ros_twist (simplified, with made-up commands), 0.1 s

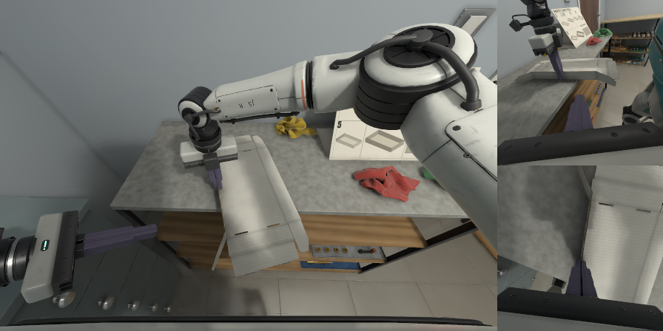R 451 95 922, 0 0 -100, 24 -97 0, 1. L 291 222 967, 42 -76 -50, -87 -48 -1, 0. Base. Head 0 49. Camera 148 0 1353, 66 0 -75, 0 -100 0

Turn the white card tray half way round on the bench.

right_twist: {linear: {x: 0.052, y: 0.003, z: 0.001}, angular: {x: 0.00, y: 0.01, z: -0.69}}
right_gripper: {position: 0.000}
left_twist: {linear: {x: 0.000, y: 0.000, z: 0.000}, angular: {x: 0.00, y: 0.00, z: 0.00}}
left_gripper: {position: 0.000}
cmd_vel: {linear: {x: 0.000, y: 0.000}, angular: {z: 0.00}}
head: {pan: 0.00, tilt: 0.00}
